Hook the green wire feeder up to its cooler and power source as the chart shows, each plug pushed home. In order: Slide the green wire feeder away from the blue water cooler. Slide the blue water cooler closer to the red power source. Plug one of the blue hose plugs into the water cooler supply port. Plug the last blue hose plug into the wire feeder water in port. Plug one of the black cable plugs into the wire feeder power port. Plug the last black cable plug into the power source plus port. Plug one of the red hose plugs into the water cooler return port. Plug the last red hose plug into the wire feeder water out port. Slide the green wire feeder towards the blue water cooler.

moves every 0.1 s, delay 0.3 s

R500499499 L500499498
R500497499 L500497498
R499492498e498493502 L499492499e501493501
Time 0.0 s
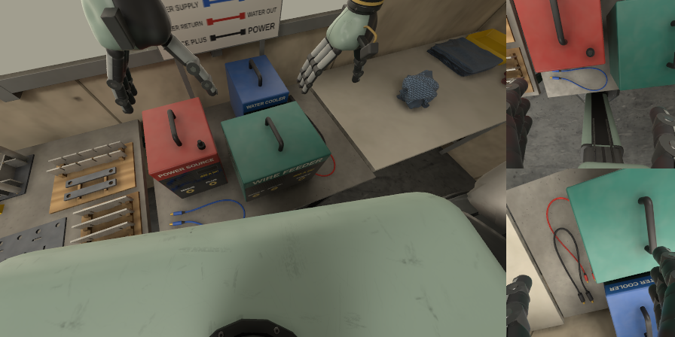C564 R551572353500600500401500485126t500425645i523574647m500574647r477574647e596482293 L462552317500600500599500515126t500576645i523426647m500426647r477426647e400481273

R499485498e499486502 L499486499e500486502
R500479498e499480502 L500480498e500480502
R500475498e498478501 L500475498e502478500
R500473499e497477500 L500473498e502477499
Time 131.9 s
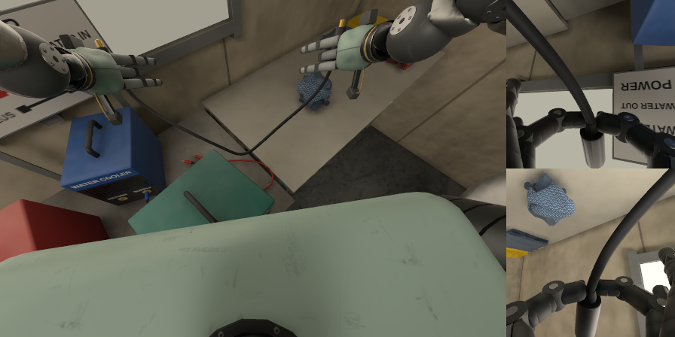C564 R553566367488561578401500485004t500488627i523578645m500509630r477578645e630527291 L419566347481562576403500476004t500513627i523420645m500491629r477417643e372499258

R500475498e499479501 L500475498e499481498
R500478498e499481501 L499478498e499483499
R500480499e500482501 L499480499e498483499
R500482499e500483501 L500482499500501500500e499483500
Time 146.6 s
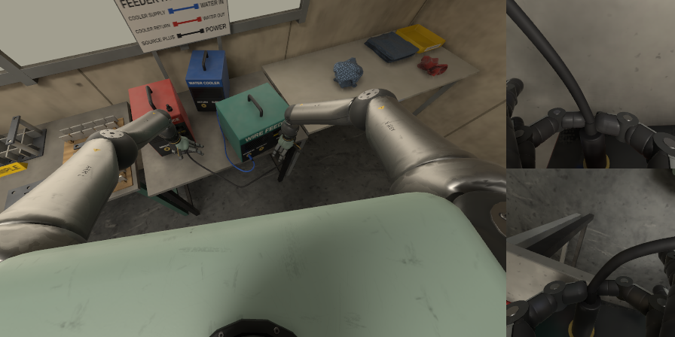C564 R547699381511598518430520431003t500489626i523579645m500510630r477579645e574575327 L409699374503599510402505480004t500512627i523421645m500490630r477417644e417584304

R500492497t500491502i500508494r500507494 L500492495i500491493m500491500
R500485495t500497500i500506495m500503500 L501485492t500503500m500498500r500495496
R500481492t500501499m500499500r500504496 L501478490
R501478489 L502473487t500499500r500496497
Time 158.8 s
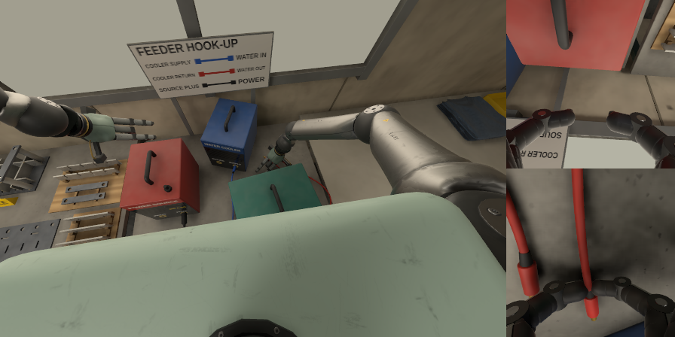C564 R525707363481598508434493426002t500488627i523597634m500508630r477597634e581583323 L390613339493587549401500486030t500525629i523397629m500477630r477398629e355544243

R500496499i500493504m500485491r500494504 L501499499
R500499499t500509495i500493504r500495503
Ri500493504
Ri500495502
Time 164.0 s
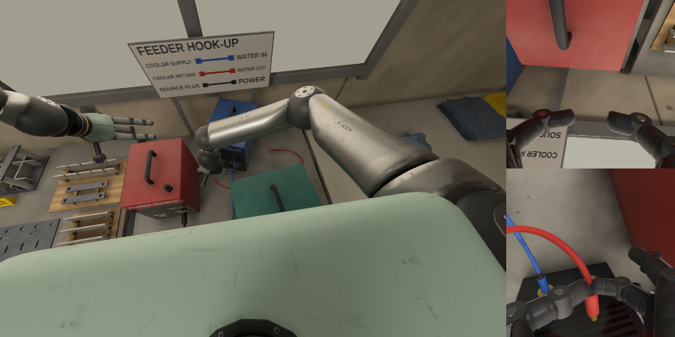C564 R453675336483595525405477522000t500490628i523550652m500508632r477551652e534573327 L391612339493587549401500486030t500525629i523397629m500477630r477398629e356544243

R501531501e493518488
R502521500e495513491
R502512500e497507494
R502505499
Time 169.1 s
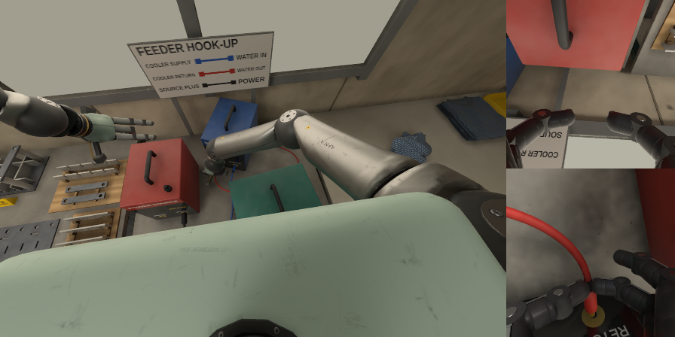C564 R452696345480594529406474520000t500490627i523533646m500508632r477533647e527584320 L391612339493587549401500486030t500525629i523397629m500477630r477398629e355544243

hold
R501499499500499500500
R501499500500498500500
R501499501
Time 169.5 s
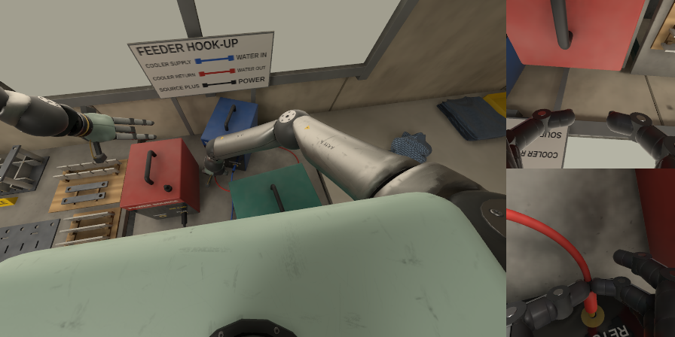C564 R452696345481594529406474521000t500490627i523533646m500508632r477533647e527584319 L391612339493587549401500486030t500525629i523397629m500477630r477398629e355544243

R502500501
R502500501
R502500501
R501499502
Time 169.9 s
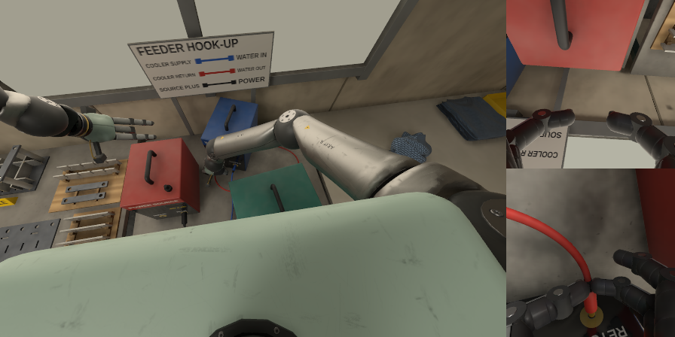C564 R451696345480594528405474519000t500490627i523533646m500508632r477533647e527584320 L391612339493587549401500486030t500525629i523397629m500477630r477398629e355544243

R501499501
R501498501
R502498502
R502498504
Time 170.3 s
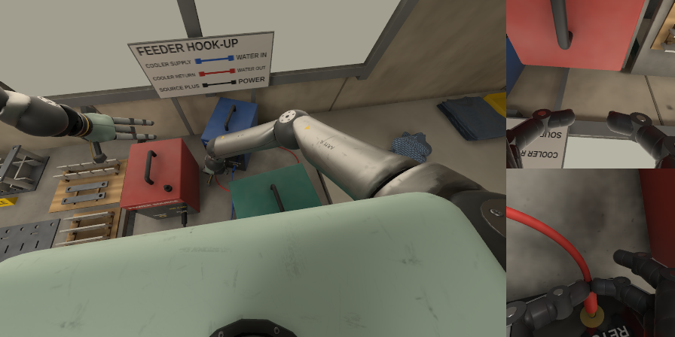C564 R452696346480594528405475519000t500490627i523533646m500508632r477533647e527584320 L391612339493587549401500486030t500525629i523397629m500477630r477398629e355544243

R502498505
hold
hold
hold
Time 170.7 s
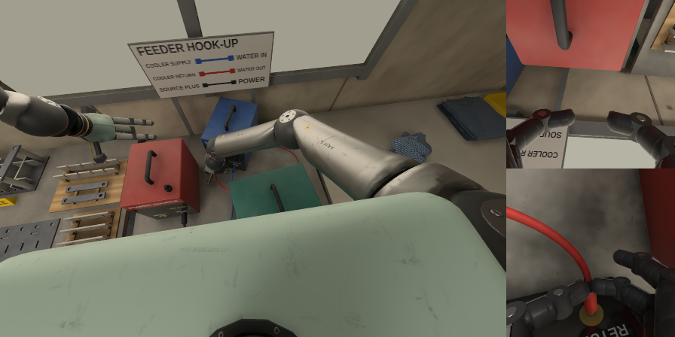C564 R452696347480594528405474519000t500490627i523533646m500508632r477533647e527584320 L391612339493587549401500486030t500525629i523397629m500477630r477398629e355544243

R502498504
R503497507
R504497510
R505497512501500500500
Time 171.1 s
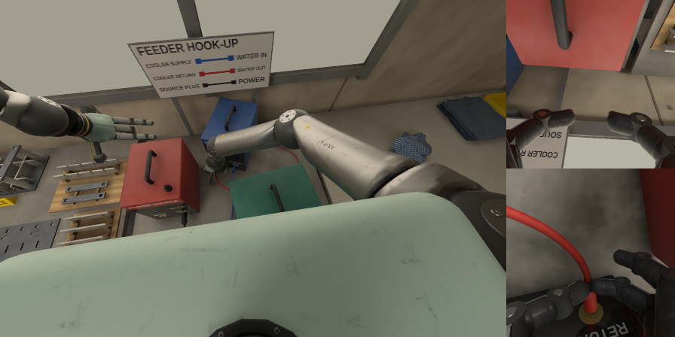C564 R452696348480594528405474519000t500490627i523533646m500508632r477533647e527584320 L391612340493587549401500486030t500525629i523397629m500477630r477398629e355544244

R505497513
R505496513
R504496510
R505496510
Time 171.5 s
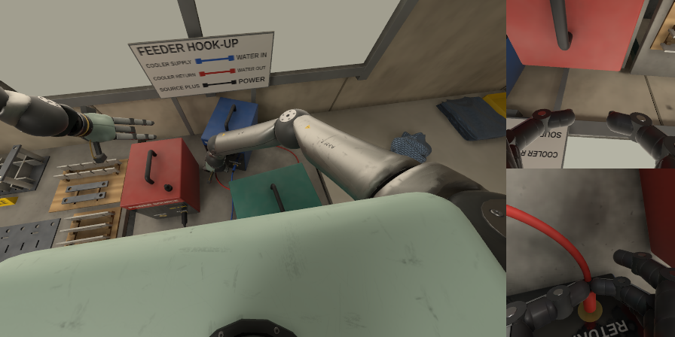C564 R452696349480594527405474518000t500490627i523533646m500508632r477533647e528583321 L391612340493587549401500486030t500525629i523397629m500477630r477398629e355544244

hold
R505496510
hold
hold
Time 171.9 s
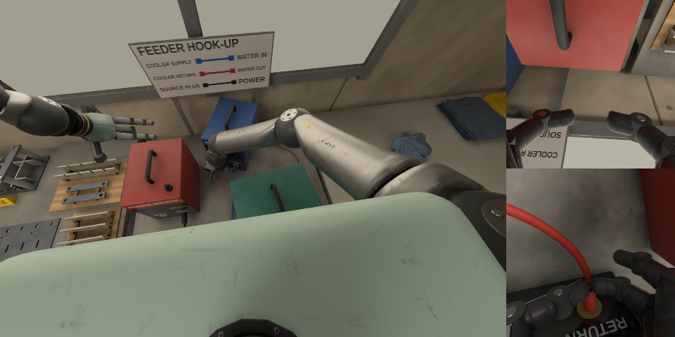C564 R453695350480594527405474519000t500490627i523533646m500508632r477533647e528583321 L391612340493587549401500486030t500525629i523397629m500477630r477398629e356544244

R503498504
R502500499
R501500496
R500500494
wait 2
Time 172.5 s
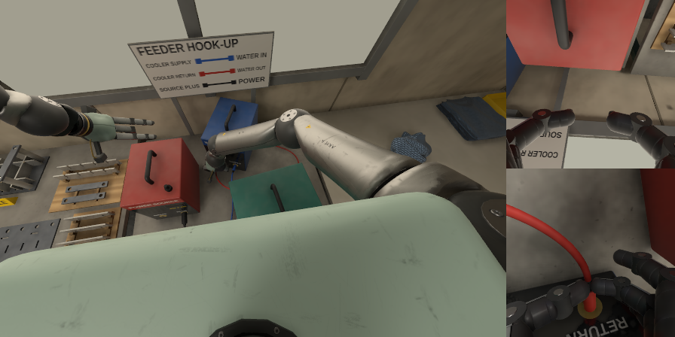C564 R452696350480594528405474519000t500490627i523533646m500508632r477533647e528583320 L391612340493587549401500486030t500525629i523397629m500477630r477398629e355544244

hold
hold
R501499497
R502499499
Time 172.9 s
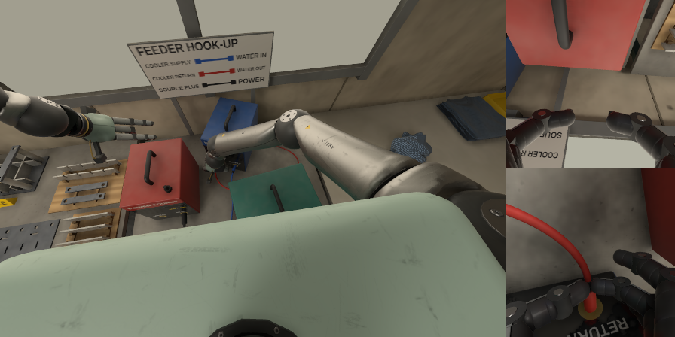C564 R452696349480594529405474519000t500490627i523533646m500508632r477533647e528583320 L391612339493587549401500486030t500525629i523397629m500477630r477398629e355544243

R502499500
hold
hold
hold
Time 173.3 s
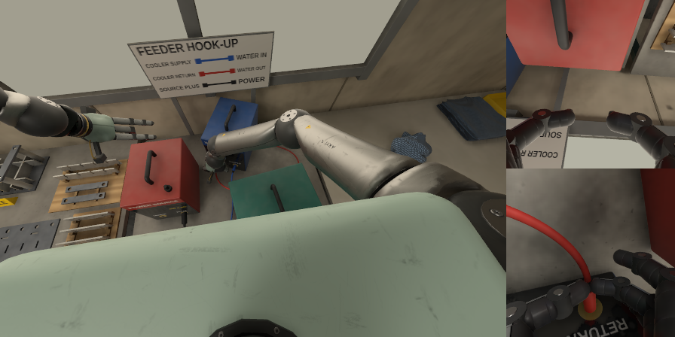C564 R452696349480594528405474518000t500490627i523533646m500507632r477533647e528584320 L391612339493587549401500486030t500525629i523397629m500477630r477398629e355544243

hold
R502499501
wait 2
R503499504
R504499507
R505498509
R505498512
R505498513
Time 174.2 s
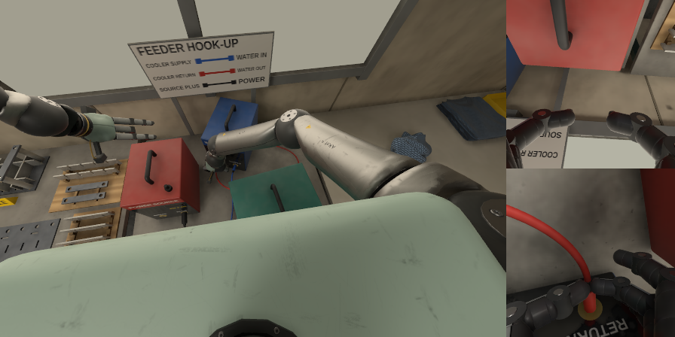C564 R452696349480594528405474518000t500490628i523533646m500507632r477533647e528584320 L391612340493587549401500486030t500525629i523397629m500477630r477398629e355544244

R506498514
R506498514
hold
hold
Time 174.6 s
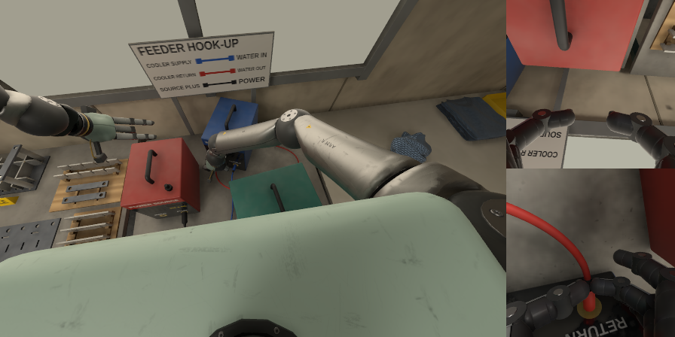C564 R452695351480594527405474518000t500490628i523533646m500507632r477533647e528584321 L391612340493587549401500486030t500525629i523397629m500477630r477398629e355544245

R505499507
R503500500e497498500
R502501497
R501500495
R502500495
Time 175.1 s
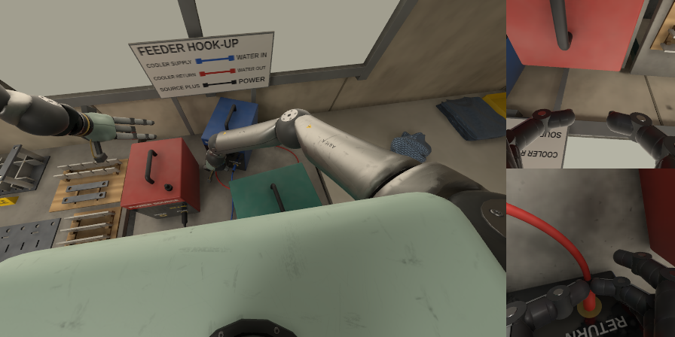C564 R452695350480594528405474519000t500490628i523533646m500507632r477533647e528584321 L391612340493587549401500486030t500525629i523397629m500477630r477398629e356544245

hold
hold
hold
R501500498
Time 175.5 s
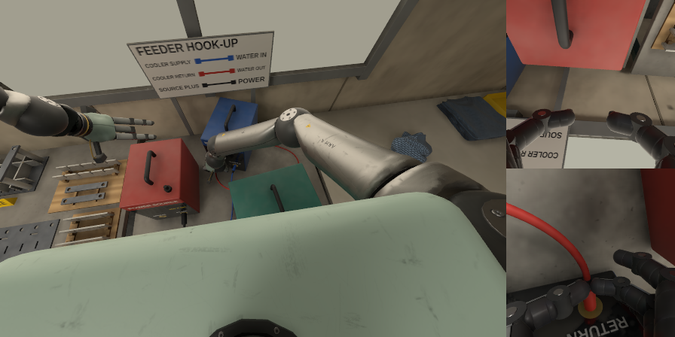C564 R452695349480594529405474519000t500490628i523533646m500507632r477533647e528583320 L391612339493587549401500486030t500525629i523397629m500477630r477398629e355544243

R502500499
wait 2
Rt500486505m500512504
Rt500471510m500516507
Rt500470510
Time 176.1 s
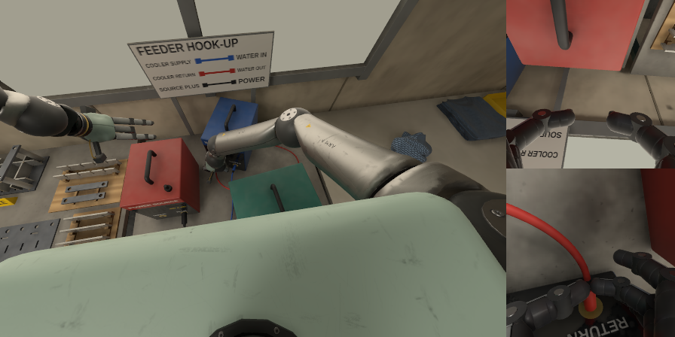C564 R452695349480594528405474519000t500490627i523533646m500507632r477533647e528583320 L391612339493587549401500486030t500525629i523397629m500477630r477398629e355544243

Rt500478508m500516505
Rt500489506m500509504
Rt500493506m500504504
Rt500494506
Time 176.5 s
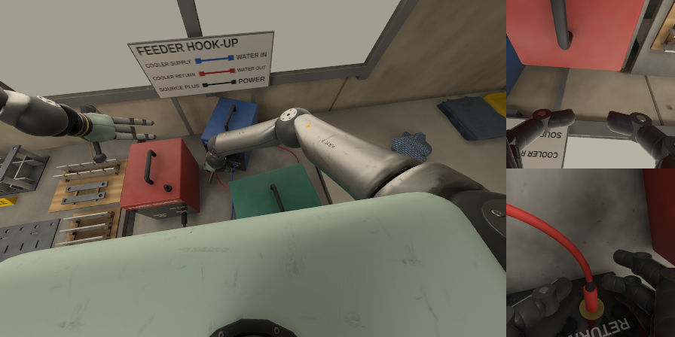C564 R453696349480594528405474519035t500468636i523533646m500521638r477533647e528583320 L391612339493587549401500486030t500525629i523397629m500477630r477398629e355544243

Rt500494504m500500503
Rt500496503m500501503
Rm500502503
Rt500499501m500503503
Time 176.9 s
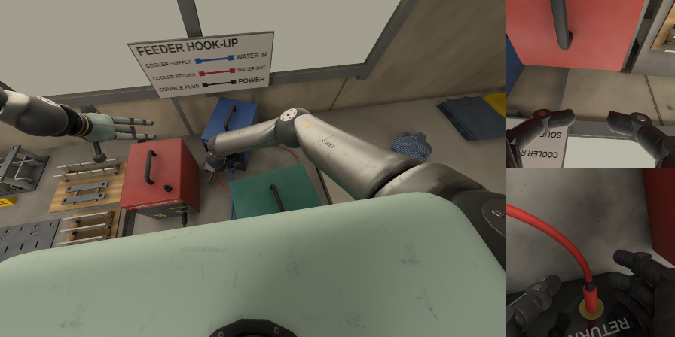C564 R453696349480594528405474519052t500458643i523533646m500527642r477533647e528583320 L391612339493587549401500486030t500525629i523397629m500477630r477398629e355544243

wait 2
R501499500
R502496499
R503490497
R505483495
R506477491
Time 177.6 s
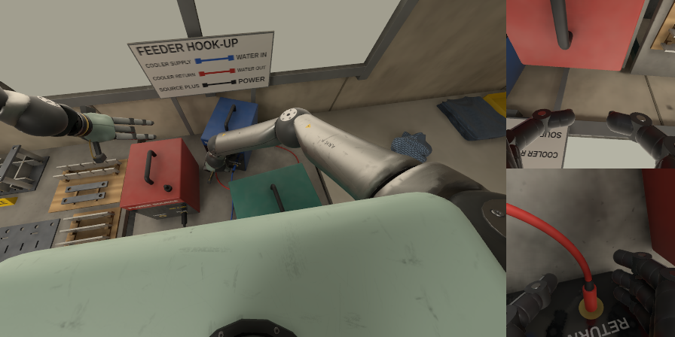C564 R453695349480594528405474519059t500454645i523533646m500531647r477533647e528583320 L391612339493587549401500486030t500525629i523397629m500477630r477398629e355544243

R507468488500499499500
R507459485500498497500e507475512
R507451484500497496500e503468512
R504448484499495494500
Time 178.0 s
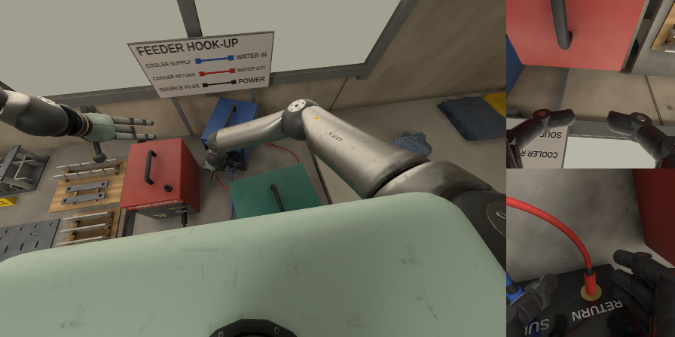C564 R454688346480594528405474518059t500454645i523533646m500531647r477533647e532579323 L391612339493587549401500486030t500525629i523397629m500477630r477398629e355544243

R507448486499494493500
R512449489500493493500
R520451494501491493500e507466508
R527452501502488493500e512459508
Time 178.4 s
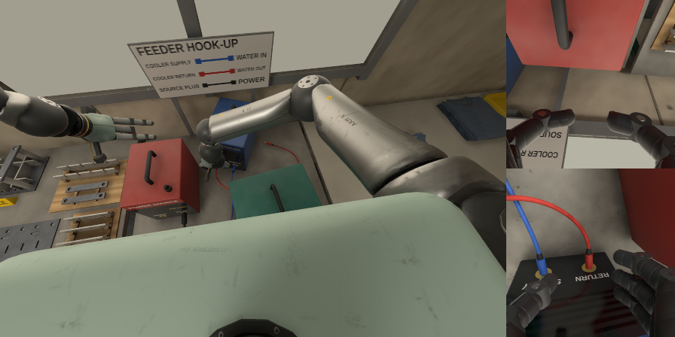C564 R456667340484595527403481512059t500454645i523533646m500531647r477533647e534567329 L390612339493587549401500486030t500525629i523397629m500477630r477398629e355544243

R534457507503486493500e519453508
R540464511503485494500e530456506
R545471515503484496500
R548477518503483498500
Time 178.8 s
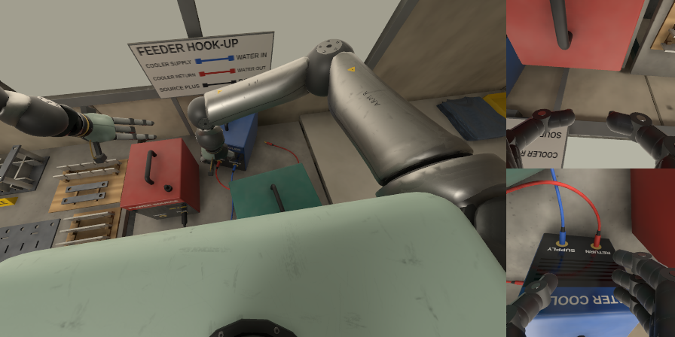C564 R468645340490595528401491494059t500454645i523533646m500531647r477533647e541547333 L391613339493587549401500486030t500525629i523397629m500477630r477398629e355544243

R547484519502482499500
R546490520502481499500
R546493521501481500500
R544494521501482500500
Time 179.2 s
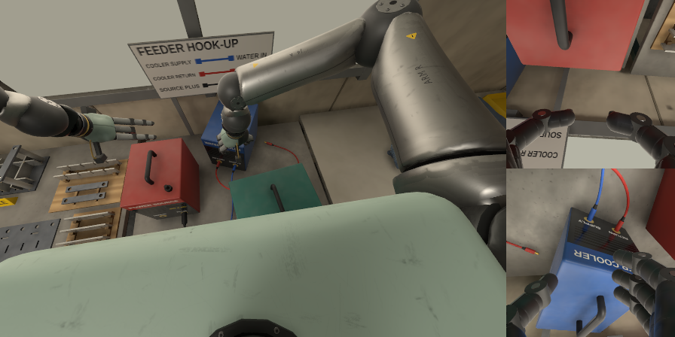C564 R484635346487595530404495472059t500454645i523533646m500531647r477533647e557538334 L391612339493587549401500486030t500525629i523397629m500477630r477398629e355544243

R546497522501482501500
R546501523500481501500
R547504526500481501500
R548506528500482501500
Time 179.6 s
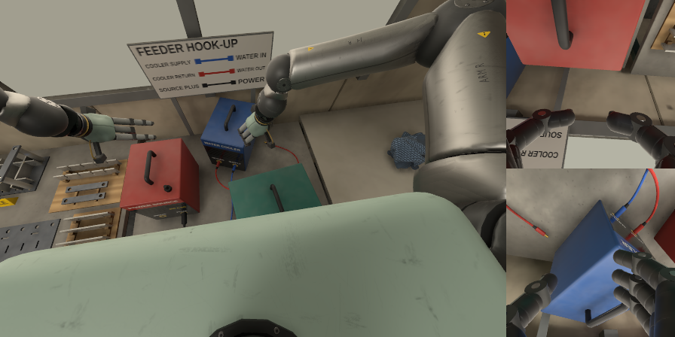C564 R503632355479594527416496446059t500454645i523533646m500531647r477533647e583535330 L390612339493587549401500486030t500525629i523397629m500477630r477398629e355544243

R547510528499482501500
R545512529499482502500e515504490
R541511527499484502500
R537508524499486501500
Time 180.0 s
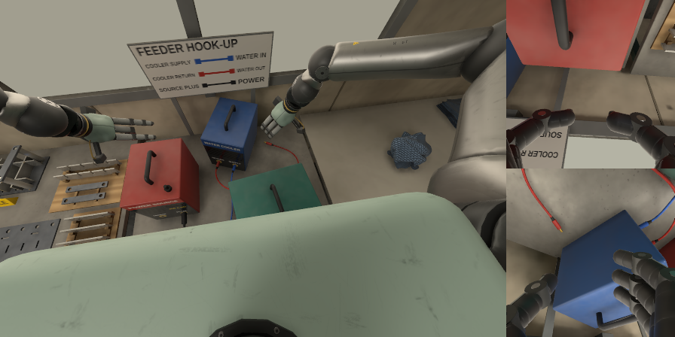C564 R523635367471594519433494426059t500454645i523533646m500531647r477533647e603538321 L390612339493587549401500486030t500525629i523397629m500477630r477398629e355544243

R529506518499489500500
R522504513500492500500
R514502507500495500500
R506501502
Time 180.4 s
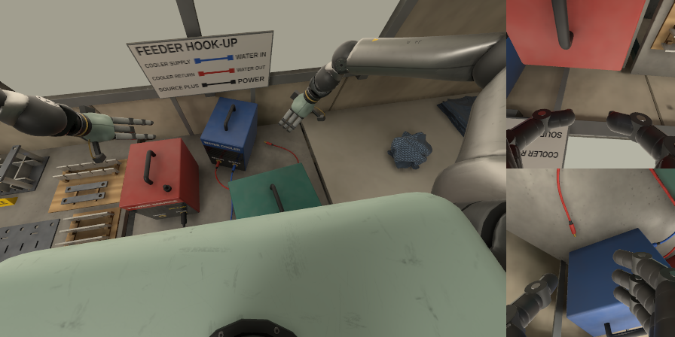C564 R540639378466593510452491413059t500454645i523533646m500531647r477533647e608539318 L390612339493587549401500486030t500525629i523397629m500477630r477398629e354544243

hold
hold
hold
hold
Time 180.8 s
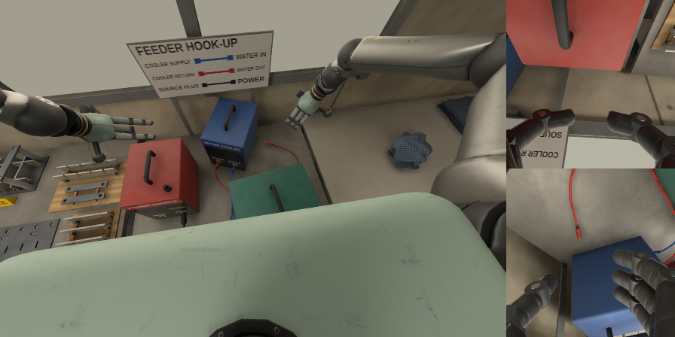C564 R545640381465593507458491410059t500454645i523533646m500531647r477533647e608539318 L390612339493587549401500486030t500525629i523397629m500477630r477398629e354544243

R500499498
R499499498
hold
hold
hold
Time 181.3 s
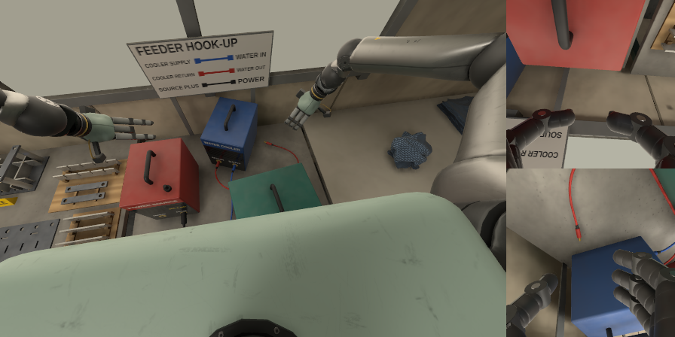C564 R544640381465593507458491410059t500454645i523533646m500531647r477533647e608539318 L390612339493587549401500486030t500525629i523397629m500477630r477398629e355544243

B501497505
B503489519
B506480537
B509473550
B510471552
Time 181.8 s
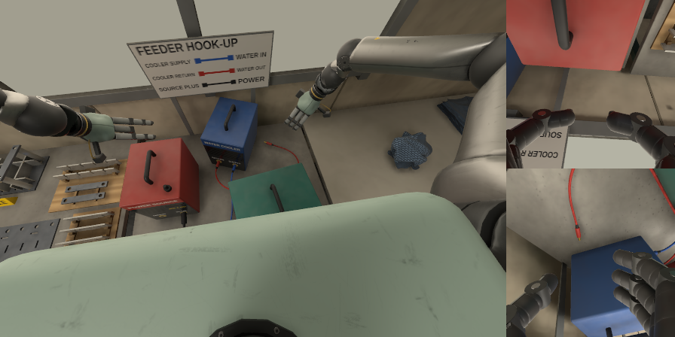C564 R544640381465593507458491410059t500454645i523533646m500531647r477533647e608539319 L390612339493587549401500486030t500525629i523397629m500477630r477398629e355544243

B508475544
B505484529
hold
hold
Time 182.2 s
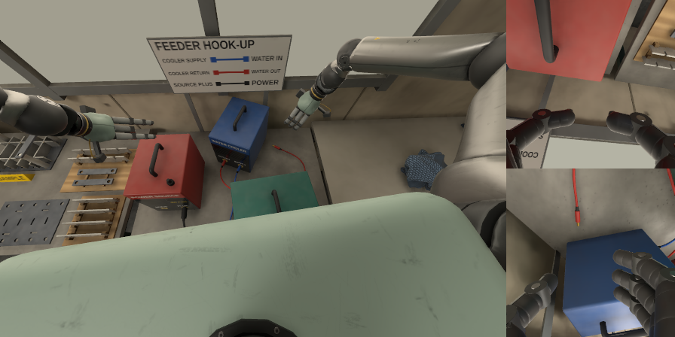C564 R544640381465593507458491410059t500454645i523533646m500531647r477533647e608539319 L390612340493587549401500486030t500525629i523397629m500477630r477398629e355544244

hold
hold
hold
hold
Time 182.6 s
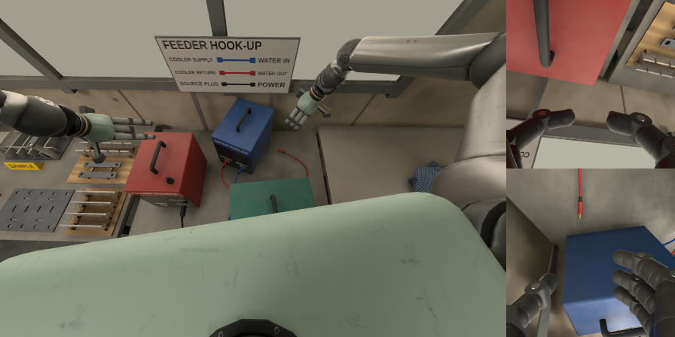C564 R544640380465593507458491410059t500454645i523533646m500531647r477533647e607539318 L390612339493587549401500486030t500525629i523397629m500477630r477398629e354544242

hold
hold
hold
hold
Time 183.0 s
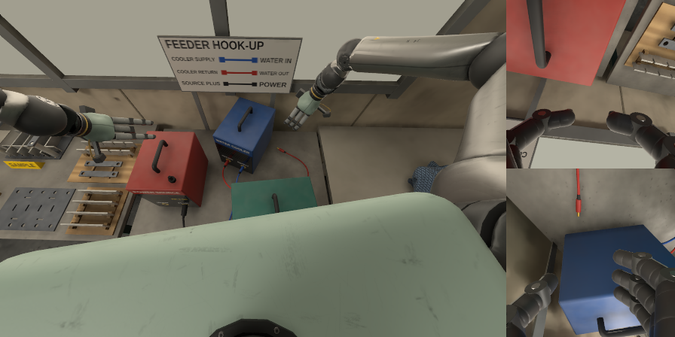C564 R544640381465593507458491410059t500454645i523533646m500531647r477533647e608539319 L390612339493587549401500486030t500525629i523397629m500477630r477398629e355544243

Ri500526502m500505500r500526502
Ri500539500m500509500r500545497
Rt500497500i500555490m500513500r500552491
Rt500494500i500539489m500515500r500541487
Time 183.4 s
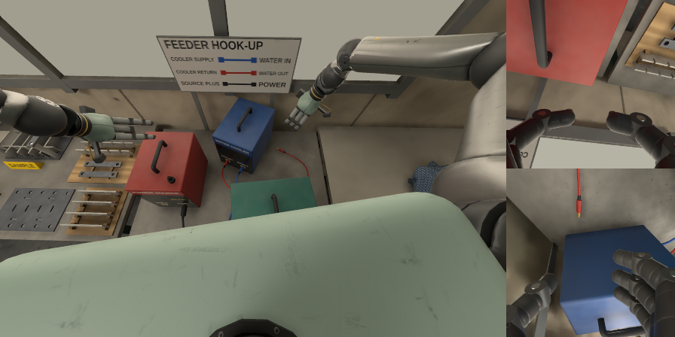C564 R544640381465593507458491410059t500454645i523533646m500531647r477533647e608539318 L390612339493587549401500486030t500525629i523397629m500477630r477398629e355544243

Rt500490500i500530485m500515500r500527487
Rt500488500i500514491m500514500
Rt500490500i500511492m500513500r500510492
Rt500488500i500507494m500513500r500507494
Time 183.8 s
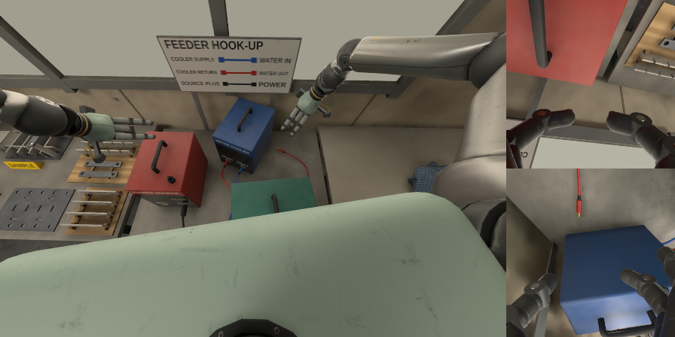C564 R544640381465593507458491410075t500452645i523587640m500545647r477588640e607539318 L390612339493587549401500486030t500525629i523397629m500477630r477398629e354544243

Rt500488500i500506496m500513500
Rt500486500m500512500
Rt500487500m500509500
Rt500492500m500507500
